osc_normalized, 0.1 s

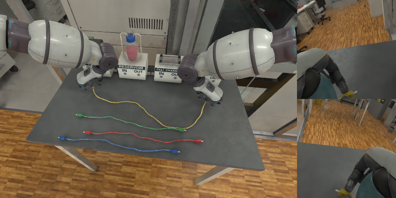R 634 -232 31, 19 -11 -98, -47 -88 0, 0, tips 25 43 133, 27 70 136, 9 56 79. L 650 375 35, 16 8 -98, 46 -89 0, 0, tips 25 -42 133, 27 -69 136, 9 -55 79. Base. Head 7 53. Camera 163 9 630, 60 7 -80, 12 -99 0

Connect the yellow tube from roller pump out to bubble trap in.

[0.019, 0.017, 0.001, -0.002, -0.004, 0.063, 1.00, 0.000, 0.000, 0.000, 0.000, 0.000, 0.000, 0.000, 0.000, 0.000, 0.009, -0.012, 0.002, -0.002, 0.003, -0.057, 1.00, 0.000, 0.000, 0.000, 0.000, 0.000, 0.000, 0.000, -0.003, -0.007, 0.000, 0.000, 0.000, 0.000, 0.000]
